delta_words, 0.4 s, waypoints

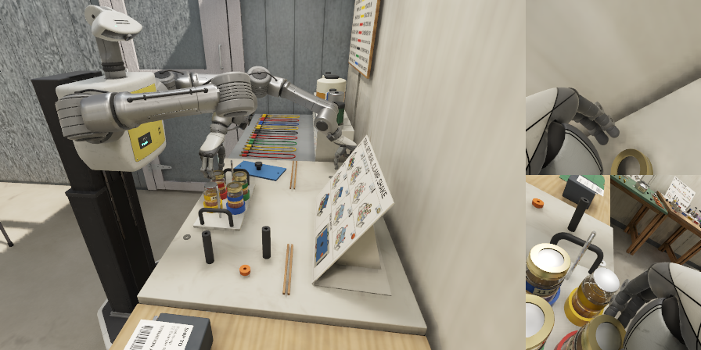R -186 471 942, 2 100 -1, -48 0 -88, 43, tips 14 20 134, 26 80 135, 7 79 134, -11 47 60. L 354 539 1111, 0 100 0, -100 0 -4, 69, tips 12 -8 134, 25 -93 136, 7 -94 136, -11 -43 71. Base. Camera 583, -1 46 89, 100 2 0

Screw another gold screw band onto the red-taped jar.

R down 10 away 2 cw 52 close 15t505544484i497478494m499480494r500499500 L right 0 close 1t500500500i500500500m500501500r500500499 B500500500
